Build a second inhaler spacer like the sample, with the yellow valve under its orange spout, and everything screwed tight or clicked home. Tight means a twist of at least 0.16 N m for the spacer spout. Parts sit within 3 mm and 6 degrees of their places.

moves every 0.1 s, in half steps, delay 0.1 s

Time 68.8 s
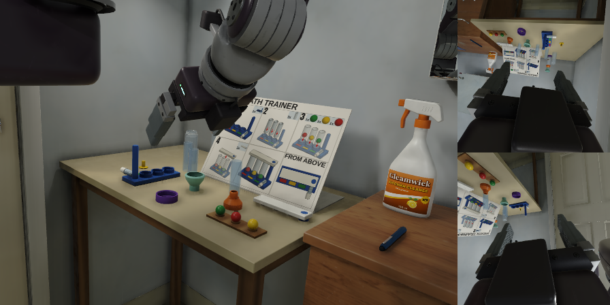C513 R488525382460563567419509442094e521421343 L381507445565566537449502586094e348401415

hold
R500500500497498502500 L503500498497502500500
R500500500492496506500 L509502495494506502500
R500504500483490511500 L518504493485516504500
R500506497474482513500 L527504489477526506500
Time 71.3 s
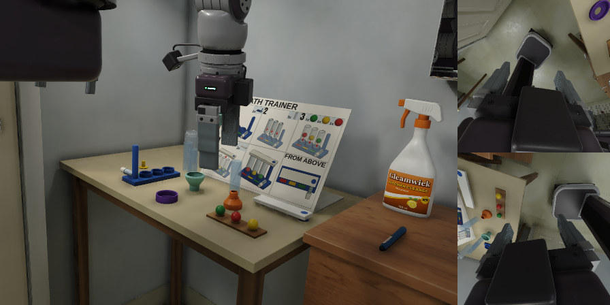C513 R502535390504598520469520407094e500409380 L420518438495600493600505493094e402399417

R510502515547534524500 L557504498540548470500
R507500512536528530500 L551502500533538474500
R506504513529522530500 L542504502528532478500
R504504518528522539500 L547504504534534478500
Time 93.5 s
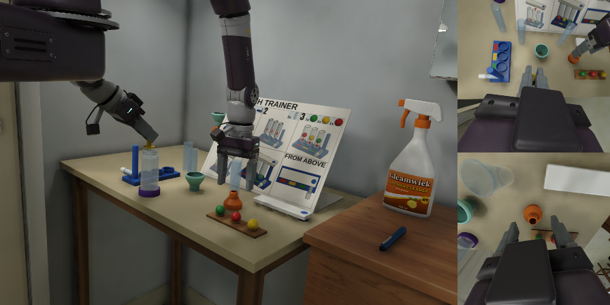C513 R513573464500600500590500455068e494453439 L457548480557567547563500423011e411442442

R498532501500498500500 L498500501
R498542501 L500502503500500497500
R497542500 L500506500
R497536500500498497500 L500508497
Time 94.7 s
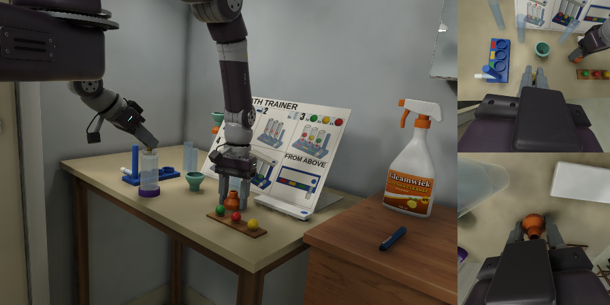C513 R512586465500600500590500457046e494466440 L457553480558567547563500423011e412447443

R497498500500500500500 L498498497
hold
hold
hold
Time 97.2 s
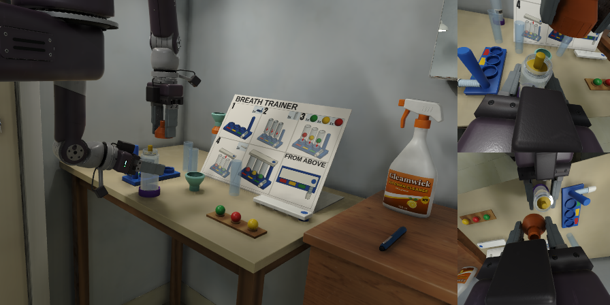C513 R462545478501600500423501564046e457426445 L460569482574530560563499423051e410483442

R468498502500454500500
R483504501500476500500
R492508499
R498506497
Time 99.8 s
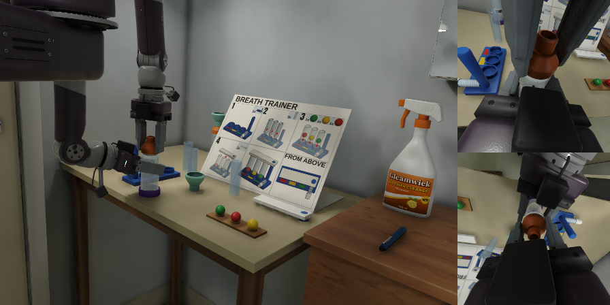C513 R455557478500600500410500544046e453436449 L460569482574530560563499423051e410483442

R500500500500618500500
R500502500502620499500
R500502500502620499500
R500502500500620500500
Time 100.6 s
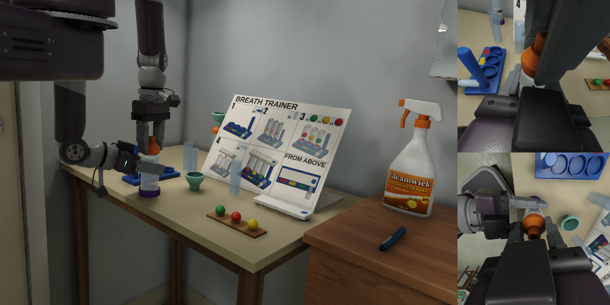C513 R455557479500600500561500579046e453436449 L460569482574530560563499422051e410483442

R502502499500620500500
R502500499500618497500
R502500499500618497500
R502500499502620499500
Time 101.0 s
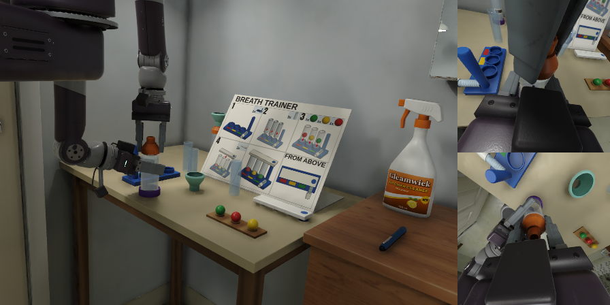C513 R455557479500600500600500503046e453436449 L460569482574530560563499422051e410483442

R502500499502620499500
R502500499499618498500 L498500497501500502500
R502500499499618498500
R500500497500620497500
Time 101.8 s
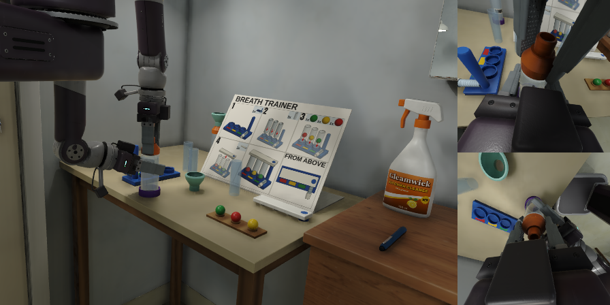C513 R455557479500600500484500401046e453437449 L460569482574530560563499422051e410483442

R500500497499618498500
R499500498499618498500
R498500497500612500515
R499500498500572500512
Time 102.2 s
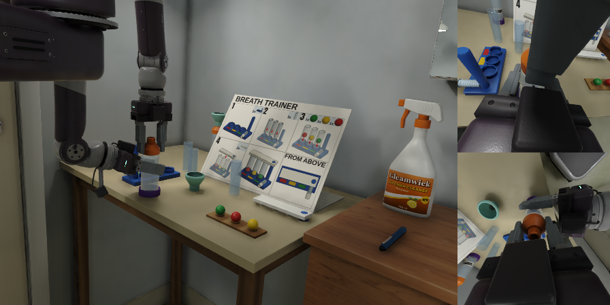C513 R455557478500600500413500450046e453437449 L460569482574530560563499422051e410483442

R499500498500520500500
R497498500500456500500
R497498500500408500500
R499498498500384500500
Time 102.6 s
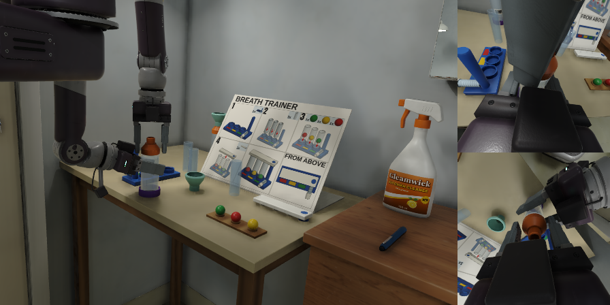C513 R455558478500600500406500467058e453437449 L460569482574530560563499422051e410483442

R500498497500380500500
R499498498500380500500
R499500498500382500500
R499498498500380500500
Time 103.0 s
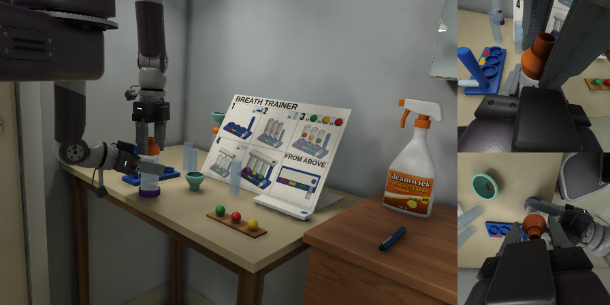C513 R456558478500600500465500406058e453437449 L460569482574530560563500422051e410483442

R499498498500380500500
R499498498500380500500
R498498497500382500500
R498498497500382500500
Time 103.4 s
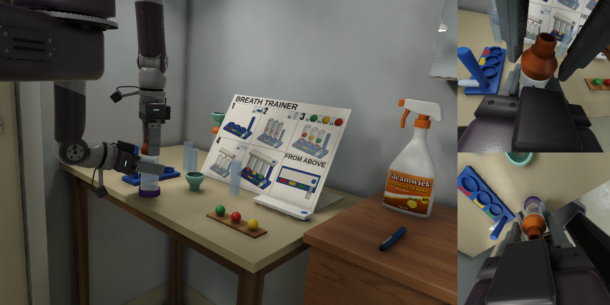C513 R456558478500600500551500414058e453437448 L460569482574530560563499422051e410483442

R499498498500380500500
R499498498500380500500
R499498498500382500500
R499500498500380500500
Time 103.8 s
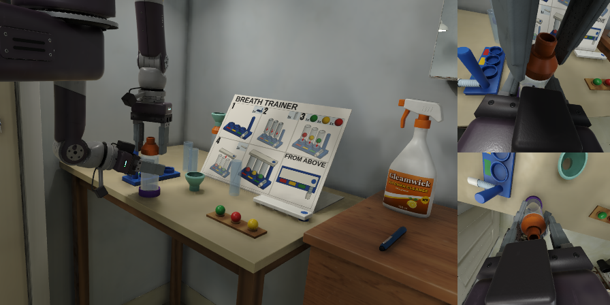C513 R455558478500600500599500485058e453437448 L460569482574530560563499422051e410483442

R499500498500380500500
R499498498502380499500
R499498498502380499500
R498498497499382498500
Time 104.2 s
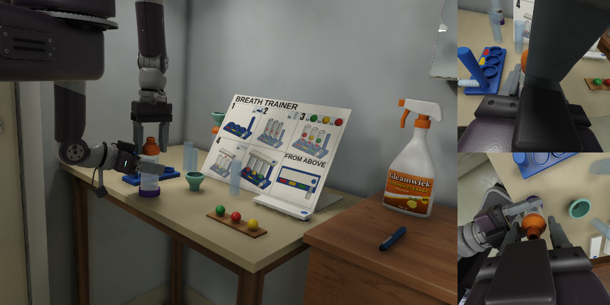C513 R456558478500600500574500567058e453437448 L460569482574530560563499422051e410483442

R496498498499380498500
R497498500500380500500
R498498501500382500500
R500498500500382500500
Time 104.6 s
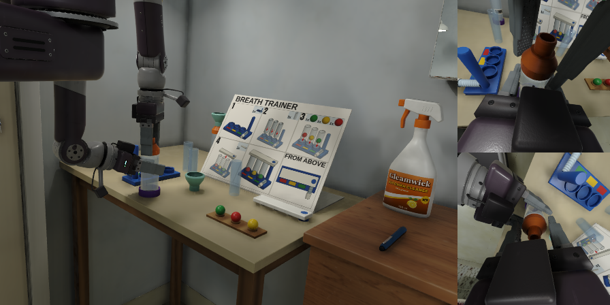C513 R455558478500600500494500600058e453437448 L460569482574530560563499422051e410483442

R500500500500380500500
R500498497501380502500
R499498496501390502460
R499498498500430500460
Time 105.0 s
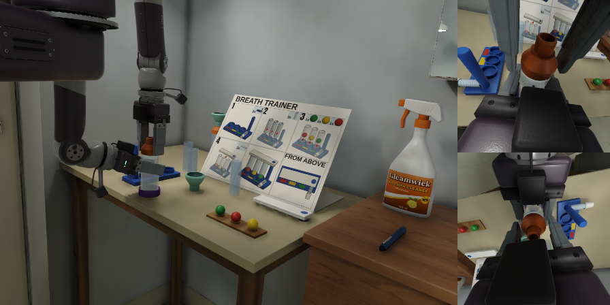C513 R455558478500600500419500559058e453438448 L460569482574530560563499422051e410483442

R499498498502474499460
R499498498502496499490 L497500500
R499498498500500500490
R499498498500500500490
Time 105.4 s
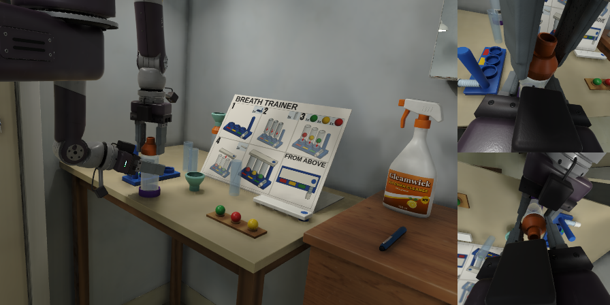C513 R455558478500600500405500531047e453437448 L460569482574530560563500422051e410483442

hold
hold
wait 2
R499498498500550500500
R499498498500600500500
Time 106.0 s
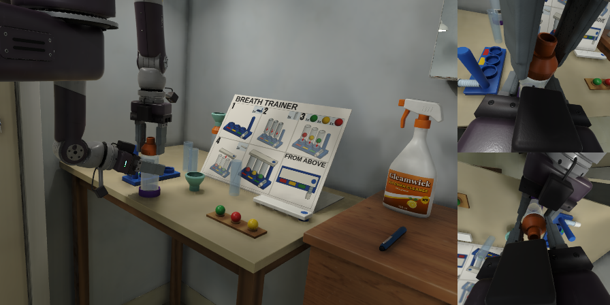C513 R455558478500600500405500530047e453437448 L460569482574530560563500422051e410483442

R499498498500618500500
R499498498500618500500
R499498498500618500500
R499498498499618498500
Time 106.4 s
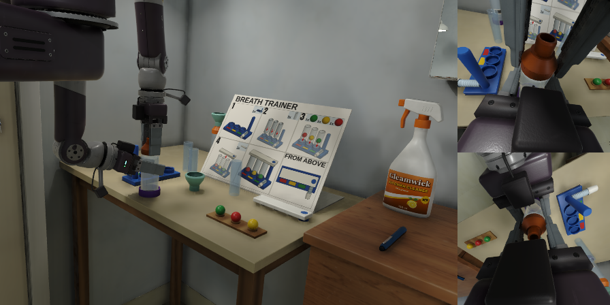C513 R455558478500600500455500590047e453438448 L460569482574530560563499422051e410483442

R499498498499618498500
R499498498500620500500
R499498498500620500500
R499498498500620500500
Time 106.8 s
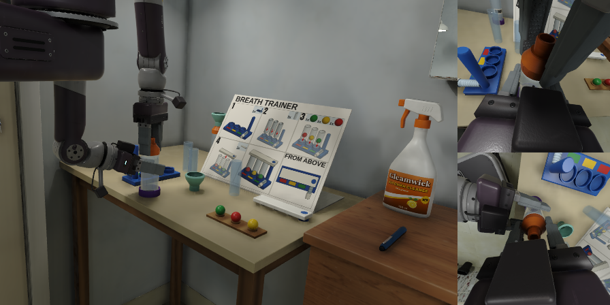C513 R455558478500600500541500591047e453438448 L460569482574530560563499422051e410483442

R499498498499618498500
R499498498499618498500
R499498498500620500500
R500498497502620499500
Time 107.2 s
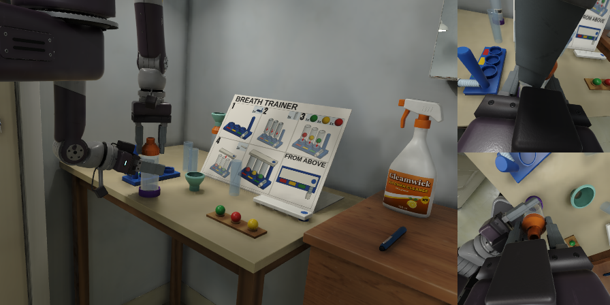C513 R455558478500600500596500526047e453438448 L460569482574530560563499422051e410483442

R499498498499620498500
R499498498499620498500
R500498497499618498500
R500498497499618498500
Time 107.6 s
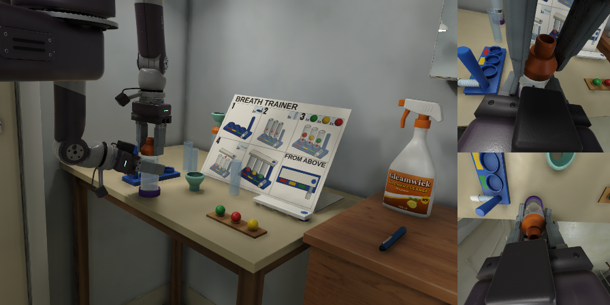C513 R455558478499600500581500441047e453438448 L460569482574530560563499422051e410483442

R500496497499620498500
R500496497499620498500
R499496496499620498500
R498498497499618498500
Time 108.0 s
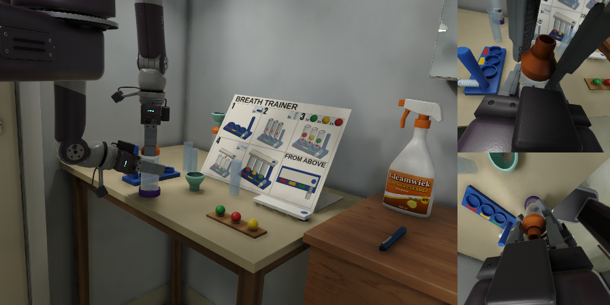C513 R455558478500600501506501400047e453438448 L460569482574530560563499422051e410483442

R498498497499618498500
R498498497500620500500
R499498498500620500500
R497498500498612501515
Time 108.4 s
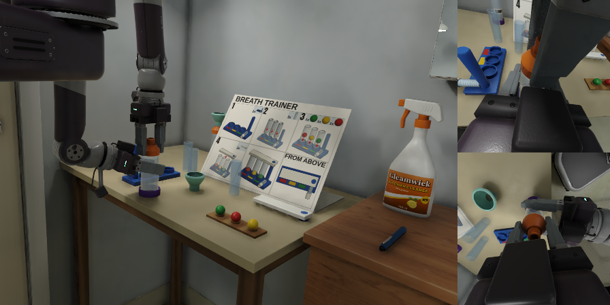C513 R455558478500600501427501432047e453438448 L460569482574530560563499422051e410483442

R497498500500572500511
R499498498500522500500
R498498497500464500500
R499498498500422500500
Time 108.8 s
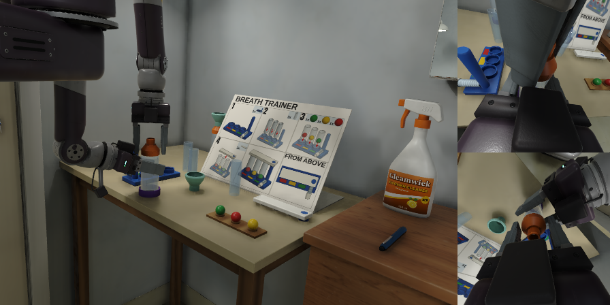C513 R455558478500600500402500479058e453438448 L460569482574530560563499422051e410483442

R500498497500404500500
R502498499500400500500
R500498500500400500500
R500498500500400500500
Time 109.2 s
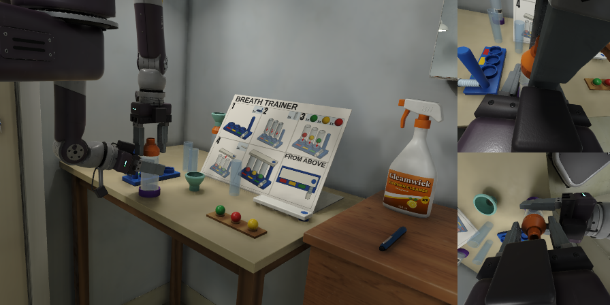C513 R455558478500600500435500424058e453438447 L460569482574530560563499422051e410483442

R499498498500400500500
R497498500500400500500
R496498498500400500500
R499498498500400500500
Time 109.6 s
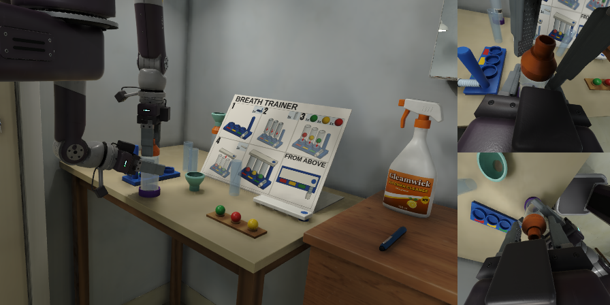C513 R455558478500600500504500400058e453438447 L460569482574530560563499422051e410483442

R499498498500400500500
R499498498500408500484
R499498498500442500500
hold
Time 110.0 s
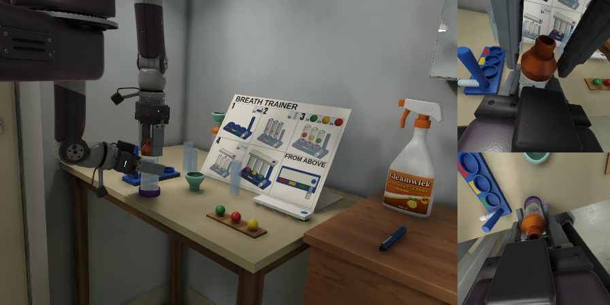C513 R455558478500600500569500428050e453438447 L460569482574530560563499422051e410483442

hold
hold
hold
R499500498500534500500
R499500498500570500500
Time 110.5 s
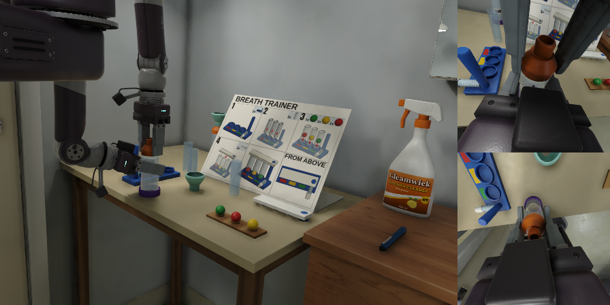C513 R455558478500600500575500434047e453438447 L460569482574530560563499422051e410483442

R498500497500592500500
R498500497500596500500
R498500497500588500500
R499500498500576500500
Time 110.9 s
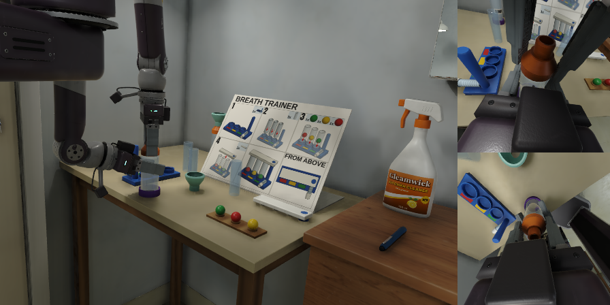C513 R455558478500600500524500403048e453438447 L460569482574530560563499422051e410483442

R499500498500560500500
R498500497500548500500
R498500497499542498500
R499500498499542498500
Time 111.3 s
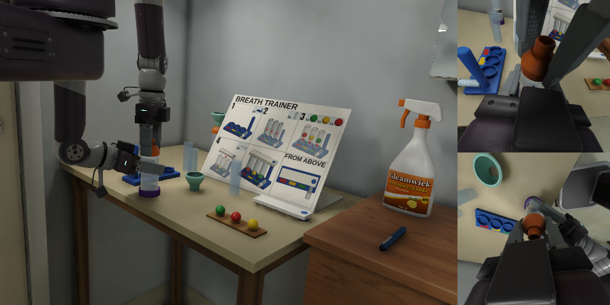C513 R455558478500600500477500403048e453438447 L460569482574530560563499422051e410483442

R499500498500542500500
R500500497500542500500
R500500497500542500500
R500500497500542500500
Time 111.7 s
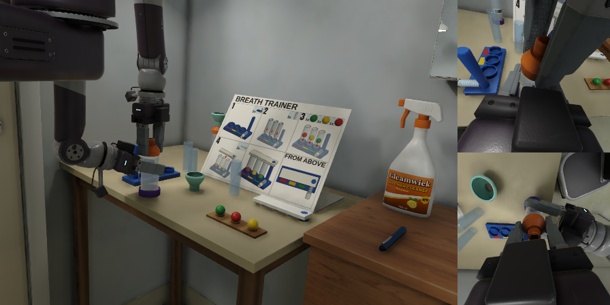C513 R455558478500600500449500414048e453439447 L460569482574530560563499422051e410483442

R499500498500532500500
R497500500500522500500
R497500500500516500500
R499500498500514500500
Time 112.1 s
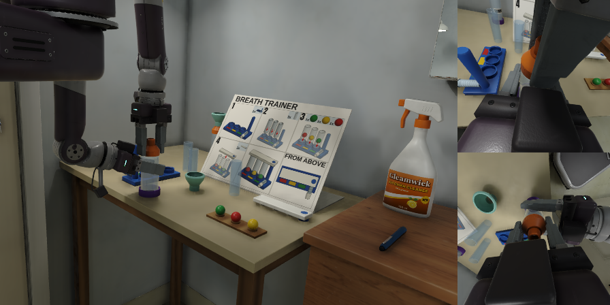C513 R455559478500600500430500428047e453439447 L460569482574530560563499422051e410483442

R499500498500514500500
R499500498500518500500
R499500498500528500500
R499500498500536500500
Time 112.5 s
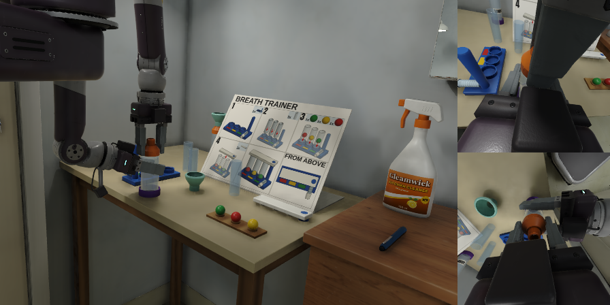C513 R455559478500600500424500435046e453439447 L460569482575530559563499422051e410483442

R499498498500498500500 L499498498500500500500
hold
hold
hold
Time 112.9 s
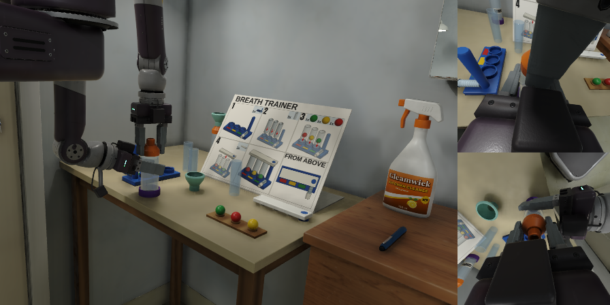C513 R455559478500600500420500440047e453439447 L460569482574530559563499422051e410483442

hold
R499498498500500500515 L499498498500500500523
hold
R499496498
hold
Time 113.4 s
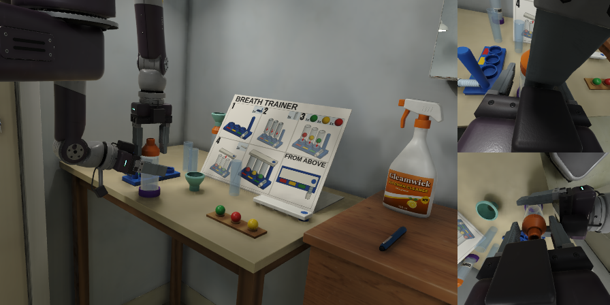C513 R455559478500600500420500440061e453439447 L460569482574531560563499422074e410483442

hold
hold
L500498497
R499492498 L495496494
R499482498500500500505 L487494490
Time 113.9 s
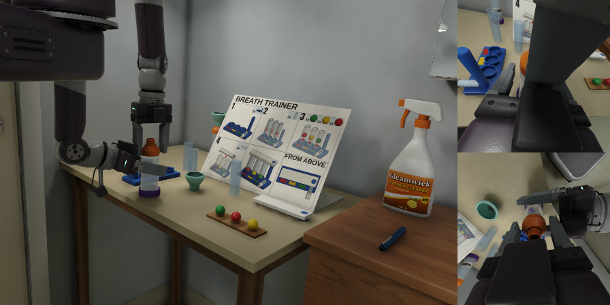C513 R455558478500600500420500440061e453438447 L460569482574531559563499422074e410483442

R500468497502496499500 L478492482
R502456496503492498507 L469488474
R509456493506478498500 L461484467
R519462492512460496504 L456484464
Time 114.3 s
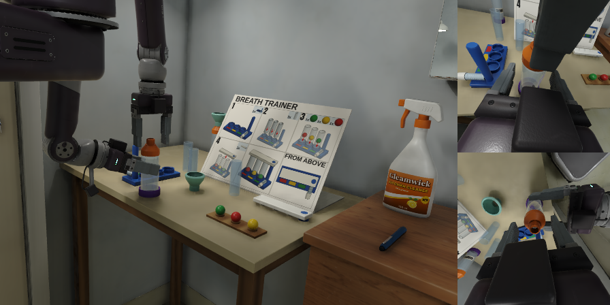C513 R456551478501600502423502436068e453433445 L455567478574531559563499422074e410481442

R533476494519438492500 L453488461
R545492495523422487505 L450492460
R547504498522420483500 L458496467
R541508503521424478500 L471498477
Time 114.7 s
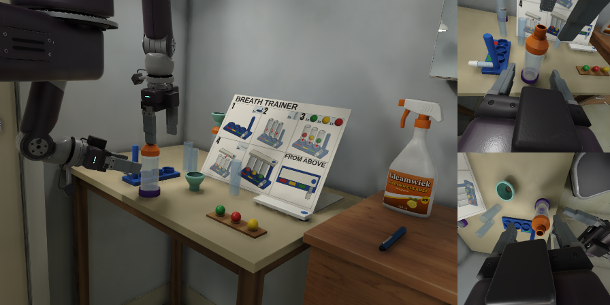C513 R464548477503598517462517409077e457427441 L445565470574531559563499422074e409479441

R536510507519430475500 L482500487
R536514510518434471500 L489498493
R536516513516438469500
R531516514515444470505 L498498497
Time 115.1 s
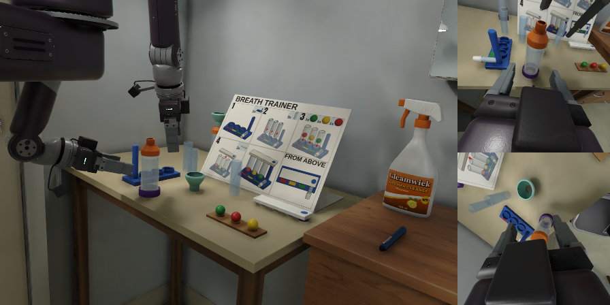C513 R472551479508594533516532406077e461431436 L441565467574531559563499422074e408480440

R520514509511458478500 L499500498
R512510506508472484500
R508506507506478488500
R505504506506480488500
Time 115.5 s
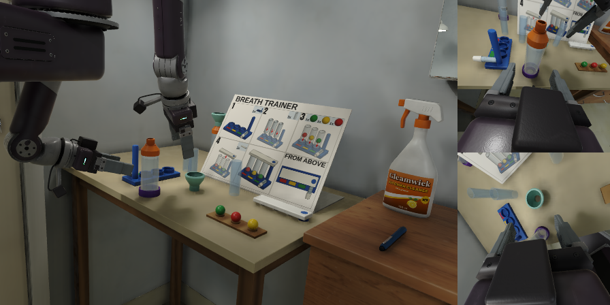C513 R476554481511590543547533418082e464435436 L442565467574531559563499422074e408480440

R505506506506478488500
R507506505506478485503
R509506505506480485500
R509508508506474482494
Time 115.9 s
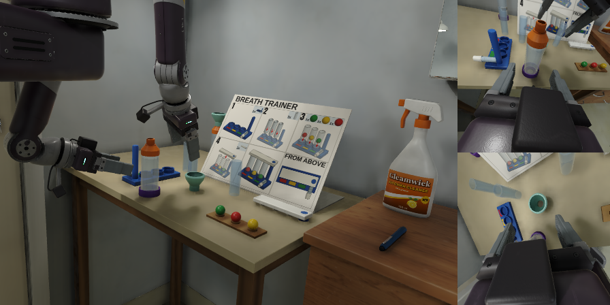C513 R478555483512587548563531428085e465438436 L441565467574531559563499422074e408480440

R518518516512452467500
R526528526517434451500
R522532528517436448500
R514528524515452458500
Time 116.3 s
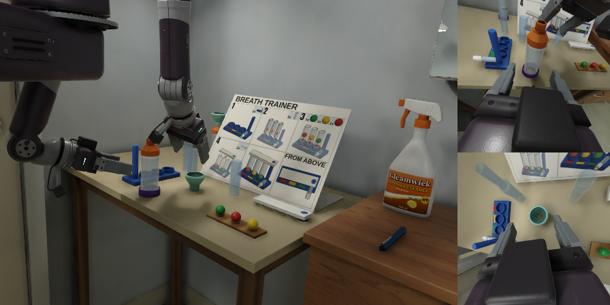C513 R483560488514578560590515460079e468446436 L441565467574531559563499422074e408480440

R507524515510472474500
R501518507506486485500
R498512501
R499506498
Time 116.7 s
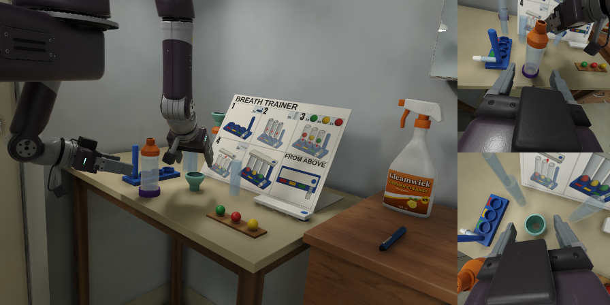C513 R484566491515572568598500479079e470456437 L442565467574531559563499422074e408480440

hold
hold
R497498500
R498506501
R498516504
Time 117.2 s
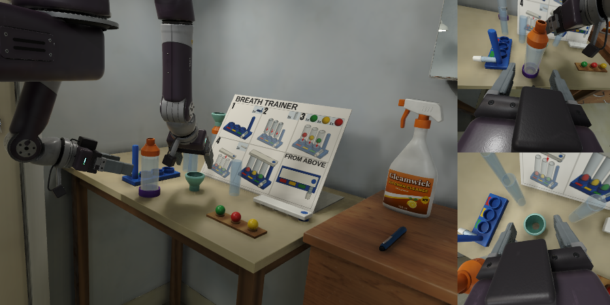C513 R484566491515572568598500478079e470457437 L442565467574531559563499422074e408480440

R498530507
R500538510
R502540512
R502532512
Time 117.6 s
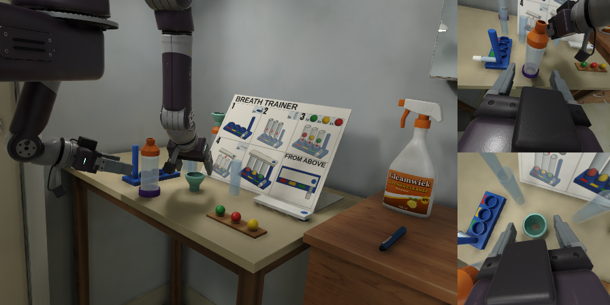C513 R485573493515572568598500478079e470464438 L441565467574531559563499422074e408480440

R499520506
R500510503
hold
hold
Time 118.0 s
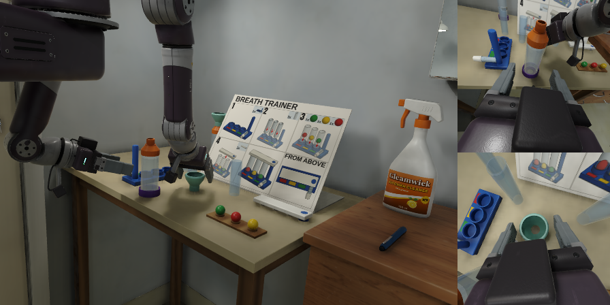C513 R485578495515572568598500478079e470469439 L442565467574531559563499422074e408480440

R499498498500498500460
R499498498500498500460
R499498498500500500460
R497498500500502500490
